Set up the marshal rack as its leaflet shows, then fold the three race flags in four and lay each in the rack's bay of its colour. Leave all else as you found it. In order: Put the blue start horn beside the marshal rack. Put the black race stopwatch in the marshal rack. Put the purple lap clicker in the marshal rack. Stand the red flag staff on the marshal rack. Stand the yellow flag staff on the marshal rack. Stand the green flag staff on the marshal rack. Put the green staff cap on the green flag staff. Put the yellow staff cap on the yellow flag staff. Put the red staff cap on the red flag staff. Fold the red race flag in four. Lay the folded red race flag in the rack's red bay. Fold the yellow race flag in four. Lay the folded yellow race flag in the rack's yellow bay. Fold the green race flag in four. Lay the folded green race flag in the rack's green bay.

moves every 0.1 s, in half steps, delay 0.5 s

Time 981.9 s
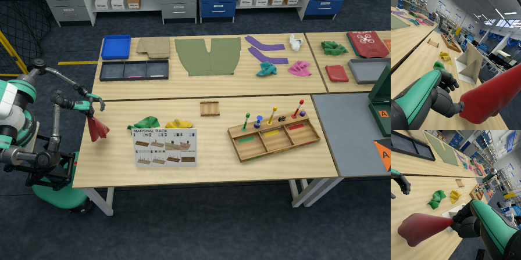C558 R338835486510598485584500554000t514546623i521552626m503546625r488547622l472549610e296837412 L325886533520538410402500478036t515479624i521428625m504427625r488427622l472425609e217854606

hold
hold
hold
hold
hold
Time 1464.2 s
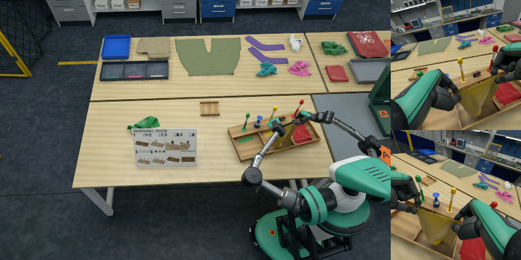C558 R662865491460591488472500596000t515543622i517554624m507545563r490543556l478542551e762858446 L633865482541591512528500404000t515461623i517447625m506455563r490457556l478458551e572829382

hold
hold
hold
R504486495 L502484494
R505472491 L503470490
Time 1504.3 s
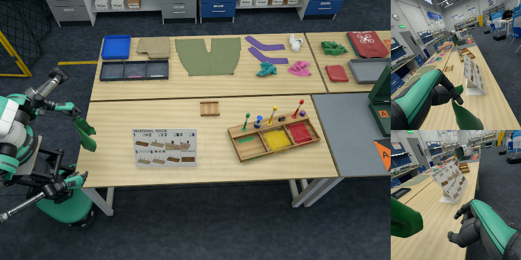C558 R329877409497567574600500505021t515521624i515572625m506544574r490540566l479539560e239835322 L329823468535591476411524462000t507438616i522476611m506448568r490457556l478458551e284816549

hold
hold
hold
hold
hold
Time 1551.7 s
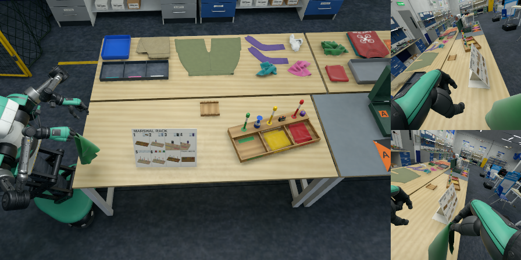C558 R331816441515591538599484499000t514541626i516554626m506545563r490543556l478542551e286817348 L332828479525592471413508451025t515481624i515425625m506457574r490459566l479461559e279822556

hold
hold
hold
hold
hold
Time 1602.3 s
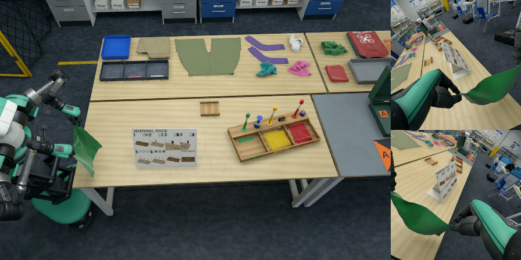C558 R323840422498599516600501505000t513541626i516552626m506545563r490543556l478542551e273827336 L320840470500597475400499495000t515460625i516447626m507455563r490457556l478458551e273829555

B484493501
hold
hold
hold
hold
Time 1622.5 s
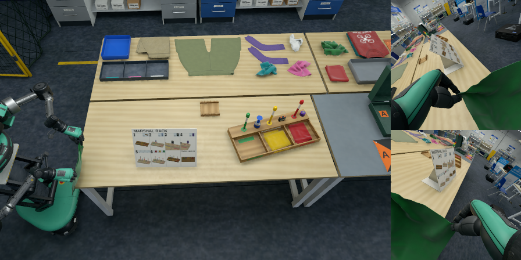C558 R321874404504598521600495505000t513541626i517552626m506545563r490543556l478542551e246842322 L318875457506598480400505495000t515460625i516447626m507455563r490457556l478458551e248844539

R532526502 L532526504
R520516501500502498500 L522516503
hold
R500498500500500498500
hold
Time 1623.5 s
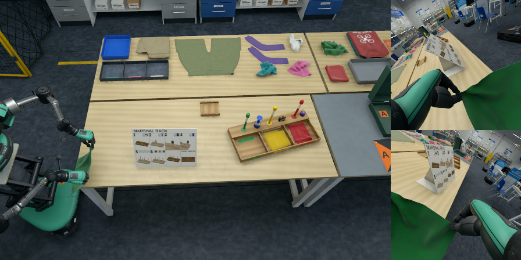C558 R334884405508597521599491505000t513541626i517552626m506545563r490543556l478542551e251845327 L332884457509597479400508495000t515460625i516447626m507455563r490457556l478458551e251847535

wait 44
R512510501500500498500 L512510501500500498500
R526520501 L526520501500500496500
R534526502500500496500 L536528502
R536526504 L538528502500500496500
R536526504500500496500 L536526502
R534526504500500496500 L534524504500500494500
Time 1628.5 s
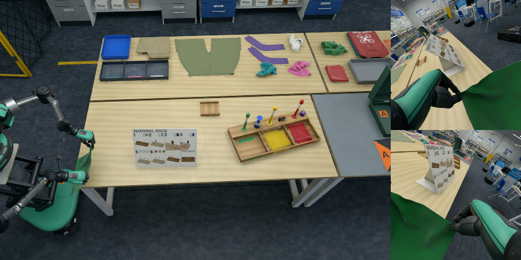C558 R334884405508597521599491505000t513541626i517552626m506545563r490543556l478542551e251845327 L332884457509597479400508495000t515460625i516447626m507455563r490457556l478458551e251847535

R534526502500500494500 L532524502
R532524500 L532526502500498496500
R530516500 L532516502
R526508501 L528508501
R524502503 L524502501
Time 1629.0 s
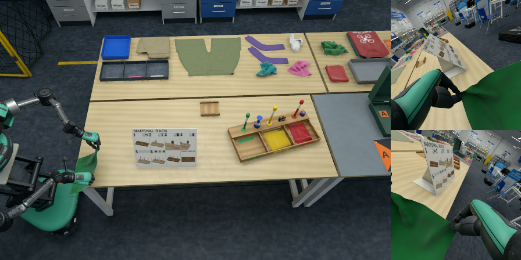C558 R342890405510597521599489505000t513541626i517552626m506545563r490543556l478542551e254848331 L340891458512597480401511495000t515460625i516447626m507455563r490457556l478458551e253850532

R524502503 L524502501
R526502503e513494517 L524502501e511494487
R526502501 L526504499
R526502499 L526504501
R526502499 L526502501
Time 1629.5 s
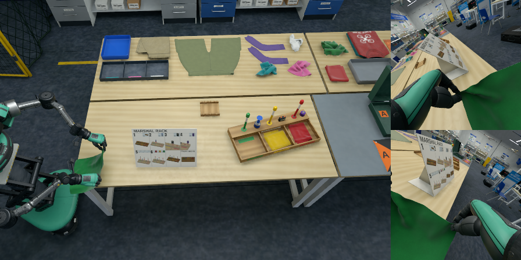C558 R351895405512597522599487505000t513541626i517552626m506545563r490543556l478542551e257851335 L348896458514597480401513495000t515460625i516447626m507455563r490457556l478458551e256853527

R526502499 L524500501
R524502499 L522500501
R514500501 L514500499
R506500500 L506500500
hold
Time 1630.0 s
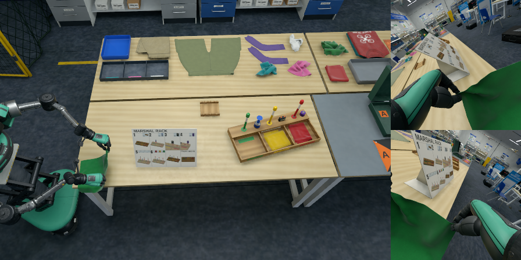C558 R357896406512597522599487505000t513541626i517552626m506545563r490543556l478542551e261850340 L355897458514597480401513495000t515460625i516447626m507455563r490457556l478458551e258852523

L498500500500500498500
hold
L500500500
hold
hold
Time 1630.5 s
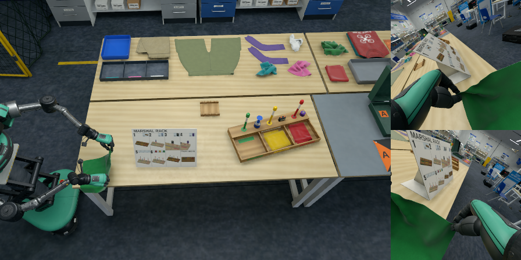C558 R362896406512597522599486505000t513541626i517552626m506545563r490543556l478542551e263851343 L359897458514597480401513495000t515460625i516447626m507455563r490457556l478458551e260852519

hold
hold
hold
hold
hold
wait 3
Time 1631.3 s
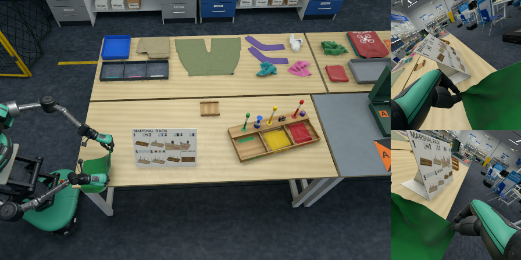C558 R362896406512597522599486505000t513541626i517552626m506545563r490543556l478542551e263851343 L359897459515597480401514495000t515460625i516447626m507455563r490457556l478458551e260852520

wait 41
R490498497500500498500 L486498497
R478498495500498496500 L472498495500498496500
R470500492500496494500 L464500494500496494500
R470500492500496494500 L464500494500496494500
R472500493500496494500 L466502492500496496500
R474502493500496496500 L466504490500496496500e489500517
R472502493500496496500 L466504492500496496500
R472502495500496496500 L464502492500496496500
R468506494502496494500 L462508494500498494500
R466512496502496492500 L460514494500498492500
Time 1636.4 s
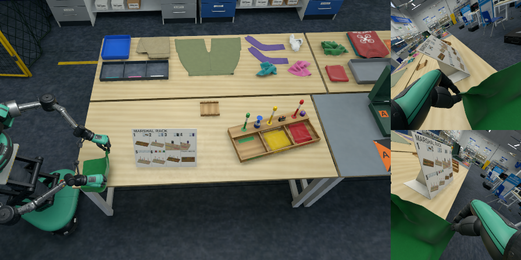C558 R357896405515596522598483507000t513541626i517552626m506545563r490543556l478542551e259851338 L353897457519596480402517493000t515460625i516447626m507455563r490457556l478458551e257854524

R466518494501498490500 L460518496501498490500
R466516496501498490500 L458518496503498490500
R464516496503498490500 L460516496503498490500
R464516494503498490500e473504475 L460514494500498492500
R464518494501498490500 L460514494500498492500e487510511
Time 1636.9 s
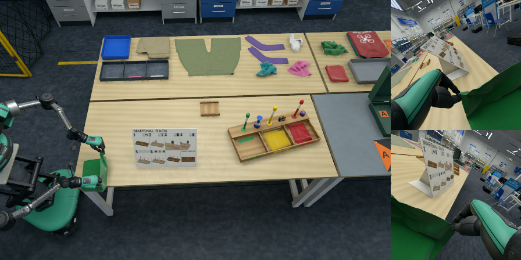C558 R350897403519595523597478510000t513541626i517552626m506545563r490543556l478542551e254852332 L345898455523595481403522490000t515460625i516447626m507455563r490457556l478458551e254855528

R464520494500498492500 L462516494501498490500
R466522496503498490500 L466518494503498488500
R468524496503498488500 L468526496503498490500
R472524497503500488500 L472524497503500488500
R472524497501500488500 L474524497501500488500
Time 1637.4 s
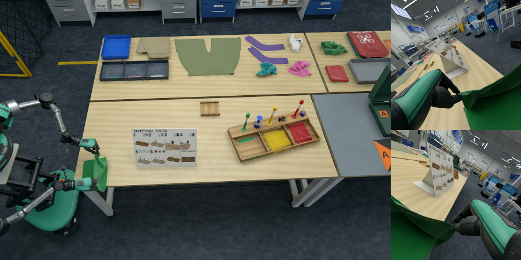C558 R342901402527593525594469512000t513541626i517552626m506545563r490543556l478542551e247855325 L335902454532593483405530488000t515460625i516447626m507455563r490457556l478458551e250860533

R474524497501500488500 L474526497501500488500
R474524499503500488500 L474524497501500488500
R474524497503500488500 L474524495503500488500
R474524495503500488500 L476526495503500488500
R478524495501500488500 L478526495503500488500e492514498
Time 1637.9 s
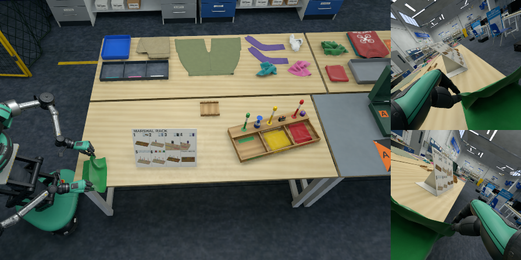C558 R334906401536590526591460512000t513541626i517552626m506545563r490543556l478542551e240858321 L327907453541590484409539487000t515461625i516447626m507455563r490457556l478458551e246864534

R480526497501500490500 L478526497501500490500e494514498
R480526499501500490500 L480524497501500490500
R478528499503500490500 L480528499503500490500
R480524499503500490500 L482524499503500490500
R480526497503500490500 L480524497501500490500
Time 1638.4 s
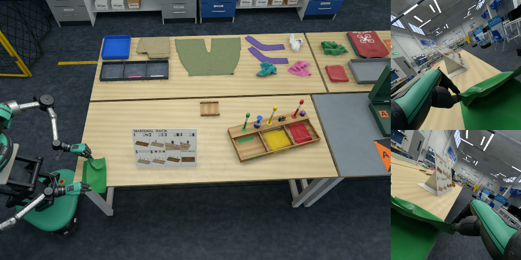C558 R327912400545585527586451512000t513541626i517552626m506545563r490543556l478542551e234863319 L321913452550585486414549488000t515461625i516447626m507455563r490457556l478458551e243869535

R484524499500500492500 L482522497500500492500
R486522501500500494500 L484522497500500494500
R488518501500500494500 L488520499500500494500
R490518499 L488520499
R492512500500500498500 L492512498
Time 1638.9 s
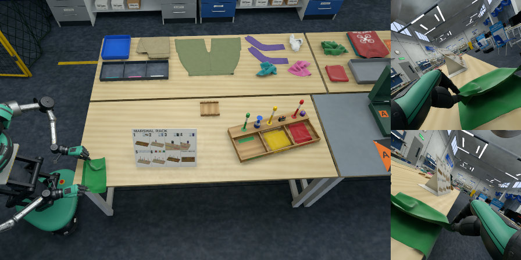C558 R323919399552581528582443511000t513541626i517552626m506545563r490543556l478542551e229868318 L316920452558581487418557489000t515461625i516447626m507455563r490457556l478458551e241874534

hold
L500500500
hold
hold
hold
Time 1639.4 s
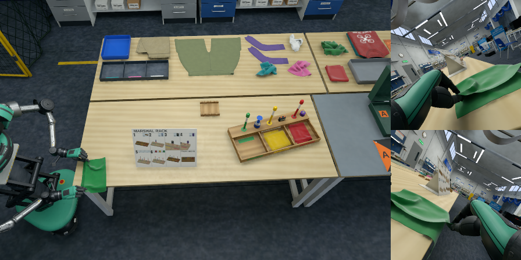C558 R319924399557577528578439511000t513541626i517552626m506545563r490543556l478542551e226872319 L312925451562577487422561489000t515461625i516447626m507455563r490457556l478458551e239877533

hold
hold
L500498500
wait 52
R496500498 L494500500
R490502497 L488502499
R486504497 L484504499
R486504499 L484504499e500500498
R486502499 L486502499500498498500
R486502499500498500500 L488502499
R490502497 L490502499
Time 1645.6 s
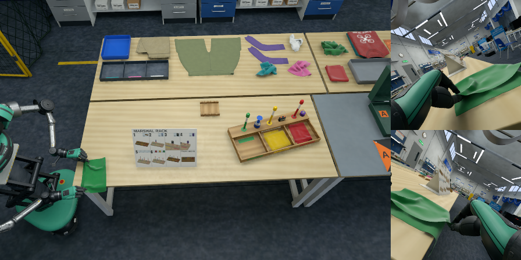C558 R319925399557577529578439511000t513541626i517552626m506545563r490543556l478542551e225872319 L312926451562577487422561489000t515461625i516447626m507455563r490457556l478458551e238878533

hold
R498500500
L500500500
hold
hold
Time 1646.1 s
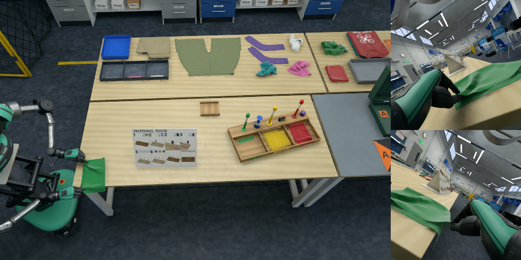C558 R315926399557577529578439511000t513541626i517552626m506545563r490543556l478542551e224871318 L308927451563577487422562489000t515461625i516447626m507455563r490457556l478458551e238878533

hold
R500498500t503513496i502487496r500500501 L500498500t501488496i502511496
R500496500t502509497i501491497m500499504r500500503l500500502 L500496500t501492497i501507498m500501504r500500503l500500502
R500494500t502499498i500501499m500498508r500496506l501497505 L498494500t501503499i500496500m500500506r500502507l501503505
R498492500t502491499i499511500m500499507r500497508l501497507 L496492500t500509499i499490499m500502508r500502506l501502507
R490492499t502490498i498515500m500500506 L488492499t500510499i498488499m500501508
R482494499t501490498i498516498m500501505r500500504l500500504 L482494501t500508500i499491500m500500502r500500502l500500504
R476498499t500496500i499506500m500500502r500500502l500500502 L476496501t500503500i499497500m500500502r500500502l500500502
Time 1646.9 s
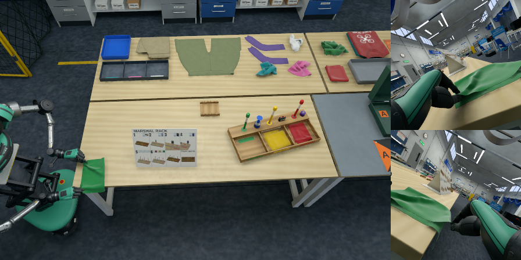C558 R314926399556577529578439511000t513541626i517552626m506545563r490543556l478542551e223871318 L307927451563577487422562489000t515461625i516447626m507455563r490457556l478458551e237879533

R474498499m500500502 L474498499m500500502r500500502
R474498499i500497501 L474498499m500500502r500500502
R476496499i500499500 L476496497500500502500i500499500
R478484499500502502500 L480484499500500504500r500501501e502490506
R480470499500502506500t500499500i500501500 L484470499500502506500t500501500i500498500
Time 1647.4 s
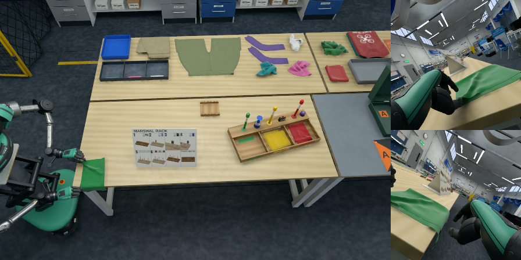C558 R312924399557577529578439511010t515530624i515565625m506544573r490540565l479539559e222870317 L305925451563577487422562488009t515470624i515436625m507456572r490459563l479461559e237878534

R482462499500502508500i500501500 L486462499500502508500
R482462501500502508500t500498500i500502500 L486462499500502508500t500502500i500498500
R482460501500502508500t500498500 L486460499500502508500
R484462499498502508500 L488464501500502508500
R490476499 L492476500
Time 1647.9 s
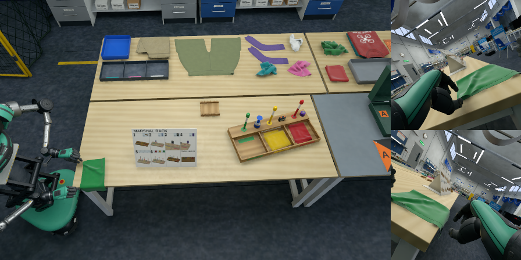C558 R306922398556578529579439511009t515530625i515564626m506543575r490540566l479539559e220868315 L299923451562578487421560488009t515470624i515436625m507456574r490459566l479461559e235879535

R496492500500500502500
hold
hold
hold
hold
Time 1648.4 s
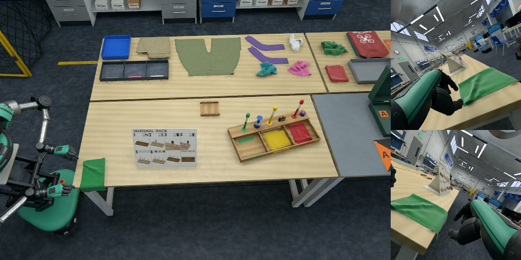C558 R301913398551582527583445510012t515527625i515566626m506544575r490540566l479539559e218861312 L295914450556582486417555490012t515472624i515434625m507456574r490460566l479461559e235874538

hold
R517508515500502506500e523514511
R536516532499504512500
R548520543499504514500
R546522542497504514500
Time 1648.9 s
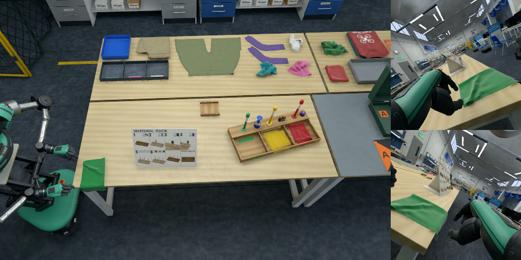C558 R301913398551582527583445510013t515527625i515566626m506544575r490540566l479539559e218860311 L295913450555582486417555490012t515472624i515434625m507456574r490460566l479461559e235874539

R546520538497504512500
R546520536499506512500
R548520537499506514500
R546520534499504514500
R531518524
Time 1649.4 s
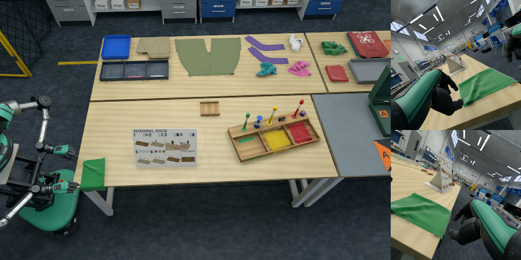C558 R308916404545586526587452508013t515527625i515566626m506544575r490540566l479539559e225865316 L295913450555582486417554490012t515472624i515434625m507456574r490460566l479461559e235874539

R512520509500502502500
R498520502
R498520498e502502504
R498514500
hold
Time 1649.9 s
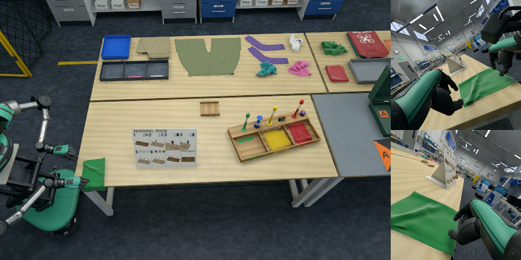C558 R320922413536591523592462505013t515527625i515566626m506544575r490540566l479539559e237874326 L295913450555582486417555490012t515472624i515434625m507456574r490460566l479461559e235874539

hold
R500498500
hold
R500500500
R498502500
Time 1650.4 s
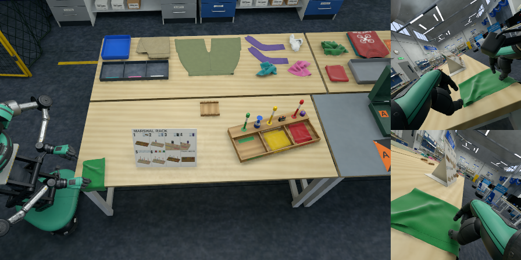C558 R320926414536590523592462505013t515527625i515566626m506544575r490540566l479539559e238876329 L295913450556582486417555490012t515472624i515434625m507456574r490460566l479461559e235874539

R496502500
R492500500
R490500499
R488500499
R488500499
R488500499
R490500499
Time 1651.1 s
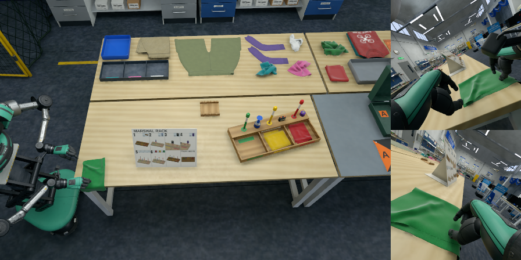C558 R320927414536590523592462504012t515528624i515566626m506544575r490540566l479539559e238876329 L295913450555582486417555490012t515472624i515434625m507456574r490460566l479461559e235874539

hold
Rt501498500
hold
Rt500498500
hold
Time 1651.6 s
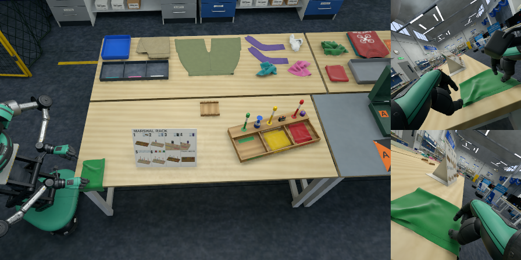C558 R317927414536590523592462504012t515528624i515566626m506544575r490540566l479539559e236876328 L295913450555582486417555490012t515472624i515434625m507456574r490460566l479461559e235874539

R500490502t500497500i500501500 L500496500
R500472502 L500490500
R500456500i500502500 L500484500
R500448500 L500480502
R494450502500498498500t500499500i500503500 L500478506498502500500t500503500i499498500
R482456503504496494500 L499478512494506500500e491476522
R472462505508496492500t500497500i500504500 L499478516492508498500t500504500i500496500
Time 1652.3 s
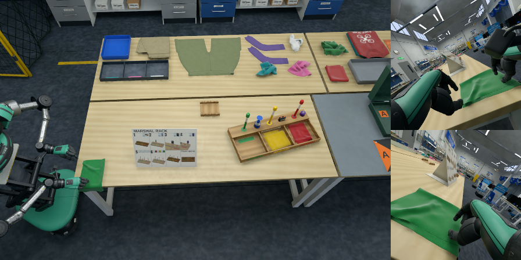C558 R316926414536591523593462504014t515526624i515566626m506544575r490540566l479539559e236876328 L295913450555582486417554490012t515472624i515434625m507456574r490460566l479461559e235874539

R466466504511496491500 L497476518492508498500
R466466504511494491500t500496500i500504500 L499474518492510498500t500504500i500495500
R468466502511494489500 L499474518490510497500i500497500
R468464502511494489500t500496500i500503500e479480479 L499476518490510497500t501505500i500496500
R466464504511496491500 L497478518490508497500t500503500
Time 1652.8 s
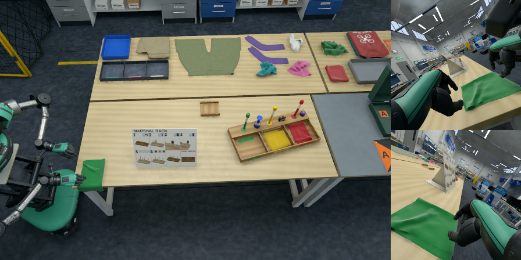C558 R314914414538589525591460505017t515524624i515569626m506544575r490540566l479539559e236872325 L295908452555581482417554491016t515475624i515432625m507456574r490460566l479461559e234871541

R466464504511496491500t500496500i500503500 L499476520492508498500t500504500i500496500
R464464504511494491500 L499476518492510498500
R464464504509494490500t500496500i500504500 L501474516492510498500t500505500i500496500
R468464506509494490500 L501476516490510497500
R476472505509496490500 L499480514492508498500
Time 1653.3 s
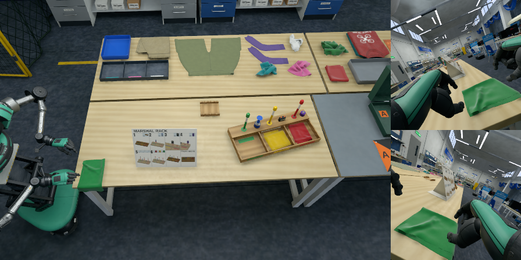C558 R306905415544583535587451505025t515519624i515574626m506544575r490540566l479539559e230869320 L295902456555579472417556493024t515480624i515426625m507456574r490460566l479461559e228865549

R488484503 L499490510
hold
R500498500
L500500500
hold
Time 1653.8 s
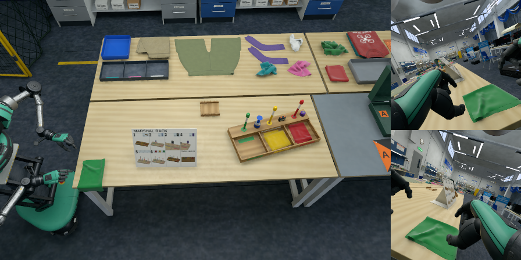C558 R297895417549575543582444505032t515514624i515579626m506544575r490540566l479539559e225865315 L295896460554575461418557496032t515485624i515422625m507456574r490460566l479461559e220858555

B500497502
B500491507
B501483513
B502475519
B502467524
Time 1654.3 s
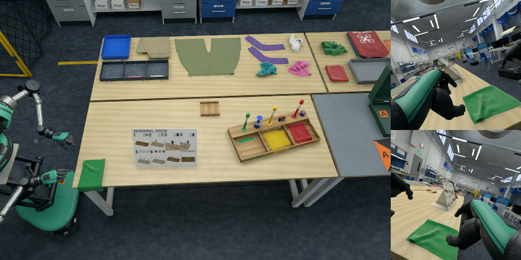C558 R297894417550574545582442504032t515514624i515579626m506544575r490540566l479539559e223864315 L295895460554574460418557496032t515486624i515421625m507456574r490460566l479461559e218856557

B503461529
B504455534
B504449538
B504444542
B505441545
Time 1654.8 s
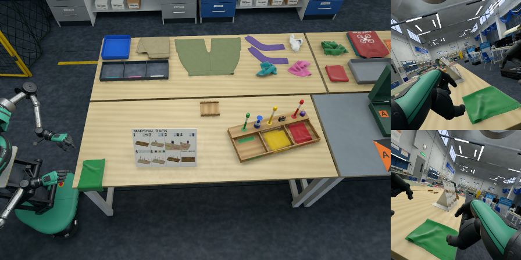C558 R298894414548574547581442508032t515514624i515579626m506544575r490540566l479539559e228864310 L294895458556574462418557492032t515486624i515421625m507456574r490460566l479461559e215856551

B506437547
B506434549
B507433550
B507433551
B506433550
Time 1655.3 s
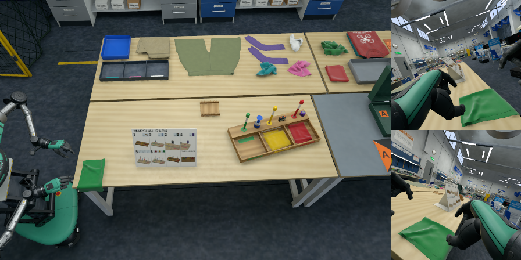C558 R303894404542574552580442518032t515514624i515579626m506544575r490540566l479539559e246864292 L294895446560574470420557482032t515486624i515421625m507456574r490460566l479461559e204856531

B506434550
B506437548
B506440546
B505444542
B504448538
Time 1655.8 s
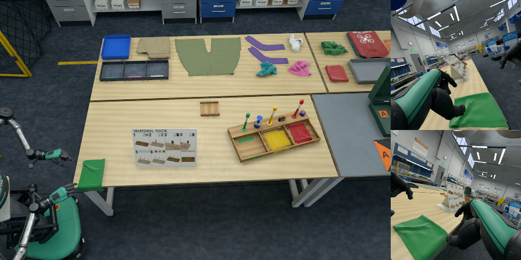C558 R313894392532574559575442532032t515514624i515579626m506544575r490540566l479539559e276864272 L297895432564574481424557468032t515486624i515421625m507456574r490460566l479461559e193856500

R499500502 B503454534
B503460530
B503467525
B502474519
B501482514
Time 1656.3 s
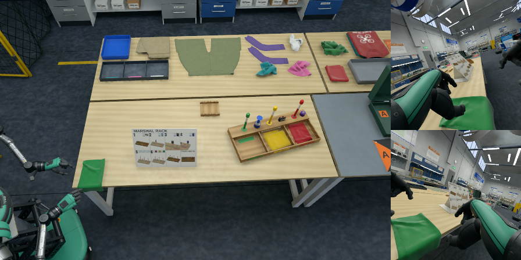C558 R324894382522574563569442543032t515514624i515579626m506544575r490540566l479539559e307864258 L301895419566574492430557457032t515486624i515421625m507456574r490460566l479461559e188856469

B500490508
B500495504
B500494507
B500488515
B500480524
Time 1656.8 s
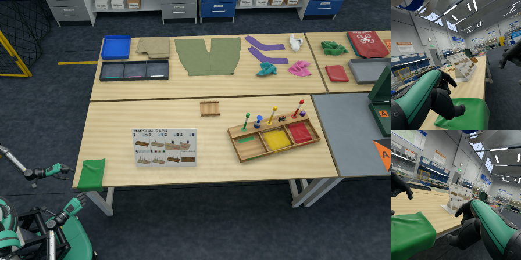C558 R331894377516574565565442549032t515514624i515579626m506544575r490540566l479539559e327864252 L305895412567574498435557451032t515486624i515421625m507456574r490460566l479461559e187856450

B501473532
B501466541
B502460549
B502454556
B503449562
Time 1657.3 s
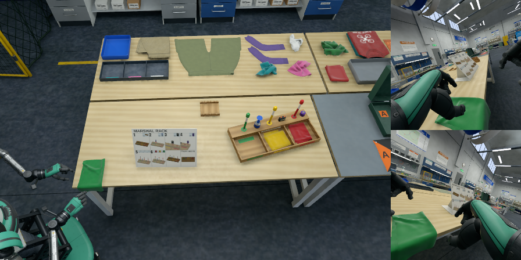C558 R331894378514574565563442552032t515514624i515579626m506544575r490540566l479539559e332864252 L304895412567574500437557448032t515486624i515421625m507456574r490460566l479461559e186856444

B503444567
B504440572
B504437575
B504436578
B504435579
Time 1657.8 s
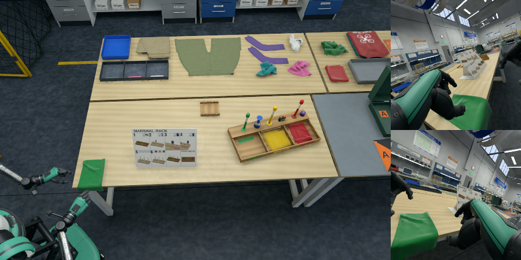C558 R335894379503574567554442561032t515514624i515579626m506544575r490540566l479539559e355864254 L303895408566574511446557438032t515486624i515421625m507456574r490460566l479461559e181856423

B505434579
B505434578
B504436577
B503439574
B503442570
